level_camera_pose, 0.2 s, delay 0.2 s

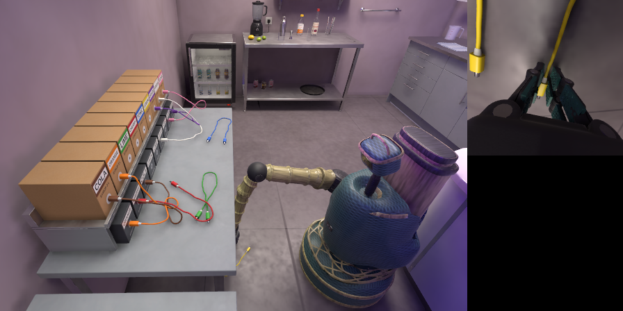R 13 1616 1054, 5 99 11, -89 0 46, 15. Base. Camera 1637, 0 61 79, 100 -1 0
R503904514505599511411500546015 B500500500

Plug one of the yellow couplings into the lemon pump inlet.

R504900513505599511411500546000
